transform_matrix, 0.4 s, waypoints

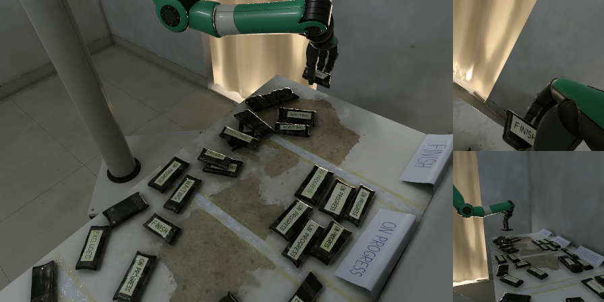R 667 -136 82, 0 0 -100, 68 74 1, 46, tips 22 22 153, 30 88 155, 6 89 155. Camera 363 -977 654, 0 69 -73, 100 -6 -6
matrix: -0.736 0.677 0.005 0.667 0.677 0.736 0.003 -0.136 -0.001 0.005 -1.000 0.082; gripper: 0.046; thumb: 0.022 0.022 0.153; index: 0.030 0.088 0.155; middle: 0.006 0.089 0.155

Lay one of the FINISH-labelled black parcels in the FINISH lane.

matrix: -0.368 0.930 -0.002 0.689 0.930 0.368 0.003 -0.210 0.003 -0.001 -1.000 0.083; gripper: 0.032; thumb: 0.023 0.040 0.150; index: 0.030 0.075 0.153; middle: 0.006 0.082 0.153
